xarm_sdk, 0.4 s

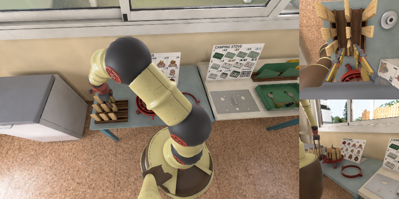R 504 279 915, 0 0 -100, 95 -32 0, 32. Base. Camera 37 171 1706, 44 -18 -88, -38 -93 0
arm.set_servo_cartesian([504.0, 278.8, 914.7, -179.9, 0.1, 71.6])
arm.set_gripper_position(208)
base.move(0.0, 0.0, 0.0)

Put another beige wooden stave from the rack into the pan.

arm.set_servo_cartesian([503.9, 278.0, 912.8, -179.9, 0.0, 71.6])
arm.set_gripper_position(2)
base.move(0.0, -0.2, 0.0)
